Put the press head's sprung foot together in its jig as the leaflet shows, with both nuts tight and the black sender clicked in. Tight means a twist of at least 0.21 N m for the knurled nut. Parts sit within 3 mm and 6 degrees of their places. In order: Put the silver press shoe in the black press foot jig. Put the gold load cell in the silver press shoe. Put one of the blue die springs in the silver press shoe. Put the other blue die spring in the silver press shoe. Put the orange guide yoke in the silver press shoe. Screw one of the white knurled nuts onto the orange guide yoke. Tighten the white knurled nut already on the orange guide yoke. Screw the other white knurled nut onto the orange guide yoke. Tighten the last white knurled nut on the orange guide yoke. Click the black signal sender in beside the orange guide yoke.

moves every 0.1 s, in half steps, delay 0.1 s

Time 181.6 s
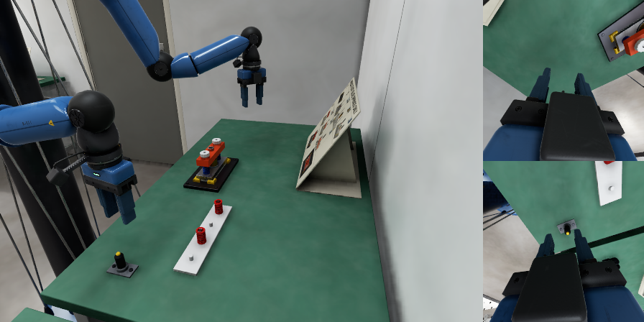C528 R429601381500600500588500453042e352549403 L504585527500600500410500456050e428545511

hold
R498508495500496500494
R494520489500490500500
R492530482500486500500
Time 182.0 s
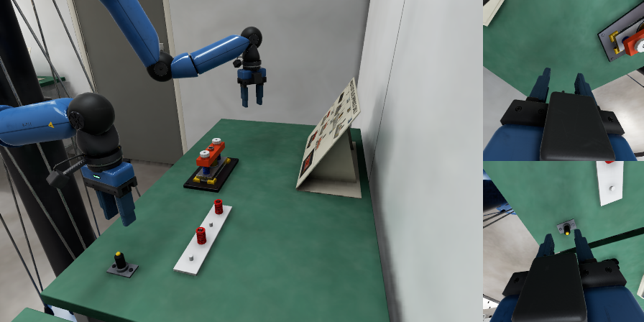C528 R429602380500600500589500455042e352549404 L504585527500600500410500456050e428545511

R490538476500482500504
R489544474500480500500
R490548476498482499500
R494548482498488499500
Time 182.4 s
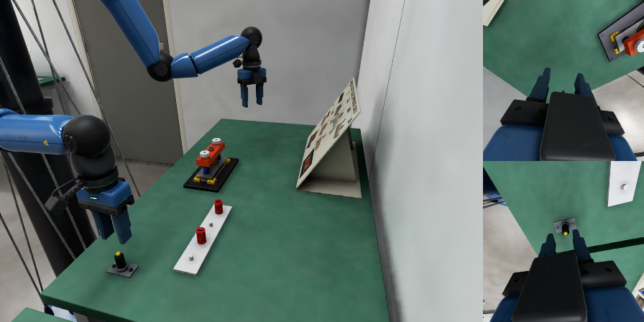C528 R427611375500600500595500468036e353549405 L504585527500600500410500456050e428545511

R498548490
R500546494
R500540496
R501532498
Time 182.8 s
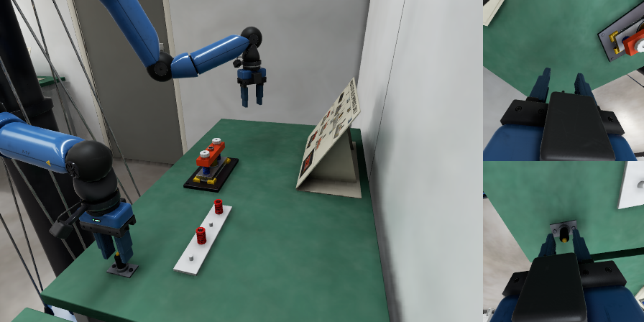C528 R426621373500600500596500471036e354550406 L504585527500600500410500456050e428545511

R502524501
hold
R500502500
hold
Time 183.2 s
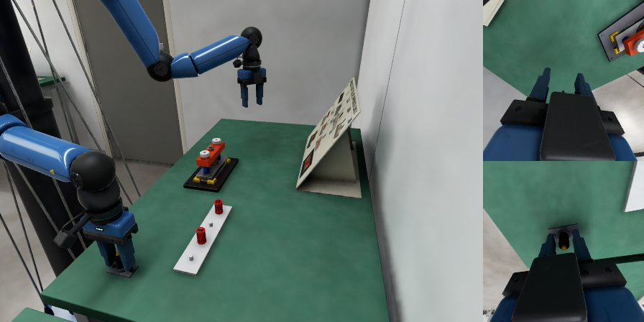C528 R426626372500600500596500471036e355550405 L504585527500600500410500456050e428545511

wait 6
R500500500500500500464
hold
hold
hold
hold
hold
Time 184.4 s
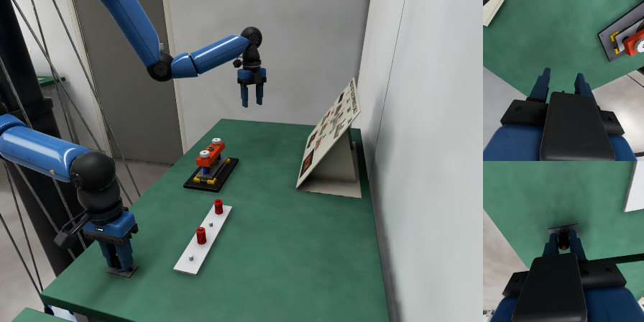C528 R426626372500600500596500471018e355550405 L504585527500600500410500456050e428545511

hold
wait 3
R498482499
R498462499
R501446503
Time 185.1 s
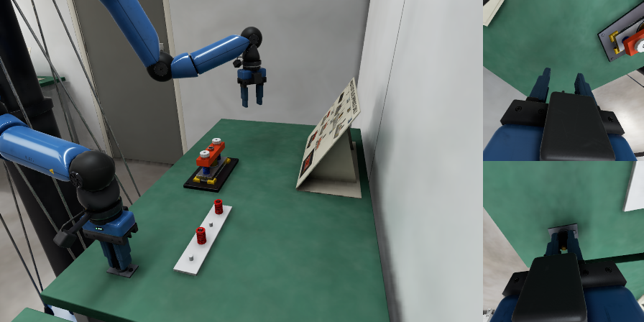C528 R426625372500600500596500471018e355550405 L504585527500600500410500456050e428545511

R505436509
R514434523
R521438539
R526448548
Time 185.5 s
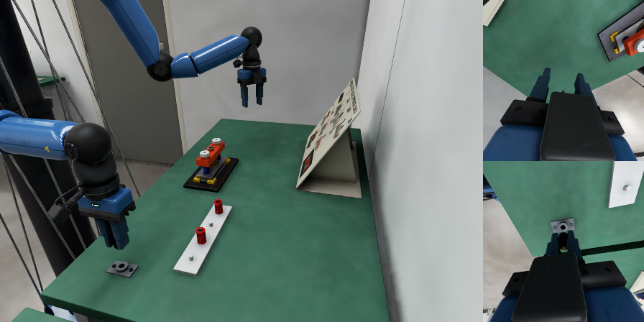C528 R427613374500600499596499471018e353550405 L504585527500600500410500456050e428545511

R529456551
R529460555
R529464560
R528470568
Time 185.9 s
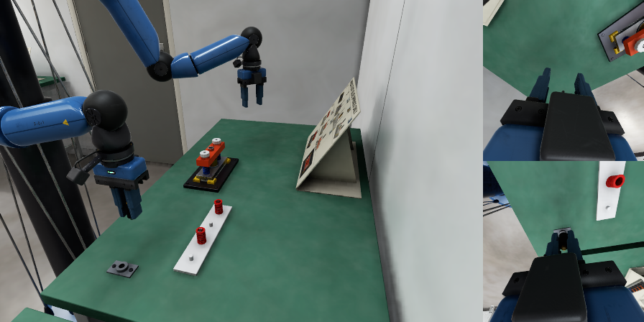C528 R433602385500600499596500471018e355550401 L504585527500600500410500456050e428545511

R528478572
R528486574
R528494574
R528496574
